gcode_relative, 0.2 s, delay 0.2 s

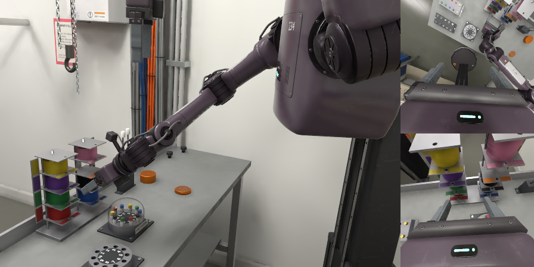R 605 -201 964, 70 -31 -65, -41 -91 0, 80. L 442 -30 1364, 0 0 -100, 0 -100 0, 110. Base. Camera 312 738 1424, -1 -96 -29, -100 -1 6

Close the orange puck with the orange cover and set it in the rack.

T1 G91 G1 X-11.7 Y-42.5 Z-10.5 A-0.4 B-0.1 C-1.1 S80.0
